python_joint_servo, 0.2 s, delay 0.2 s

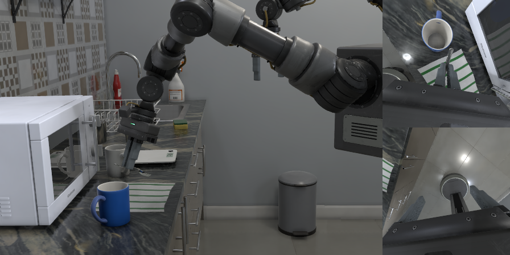R joints 151 -13 -131 89 -28 60 -156, 454 53 321, 0 0 -100, 0 -100 0, 110. L joints -42 137 11 100 -57 8 47, 490 589 130, 6 37 -93, 99 10 10, 6. Torso joints 710. Camera -552 1252 482, 74 -63 -21, -65 -76 -3
right.servo_j([2.642, -0.224, -2.285, 1.552, -0.485, 1.045, -2.716])
right.gripper.move(0.110)
left.servo_j([-0.727, 2.389, 0.198, 1.738, -1.002, 0.137, 0.814])
left.gripper.move(0.006)
torso.move(0.710)

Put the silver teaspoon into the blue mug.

right.servo_j([2.643, -0.223, -2.286, 1.553, -0.485, 1.044, -2.716])
left.servo_j([-0.696, 2.398, 0.166, 1.879, -1.243, -0.271, 0.809])
left.gripper.move(0.000)
